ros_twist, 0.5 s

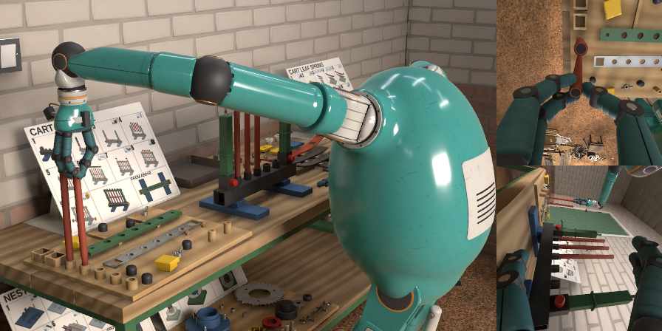R 287 -174 962, 23 95 21, -24 -16 96, 126, tips 0 -75 146, 12 74 147, -12 74 147. L 434 621 1095, 0 0 -100, 2 -100 0, 2, tips 0 10 144, 12 -12 146, -12 -6 145. Base. Camera -721 1568 1523, 58 -77 -28, -80 -60 -1

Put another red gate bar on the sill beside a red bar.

right_twist: {linear: {x: 0.000, y: 0.000, z: 0.000}, angular: {x: 0.00, y: 0.00, z: 0.00}}
right_gripper: {position: 0.126}
right_thumb: {thumb_x: 0.000, thumb_y: 0.000, thumb_z: 0.000}
right_index: {index_x: 0.000, index_y: 0.000, index_z: 0.000}
right_middle: {middle_x: 0.000, middle_y: 0.000, middle_z: 0.000}
left_twist: {linear: {x: 0.008, y: -0.067, z: 0.067}, angular: {x: 0.00, y: 0.00, z: -0.12}}
left_gripper: {position: 0.000}
left_thumb: {thumb_x: 0.000, thumb_y: 0.000, thumb_z: 0.000}
left_index: {index_x: 0.000, index_y: 0.002, index_z: -0.002}
left_middle: {middle_x: 0.000, middle_y: 0.000, middle_z: 0.000}
cmd_vel: {linear: {x: 0.000, y: 0.000}, angular: {z: 0.000}}
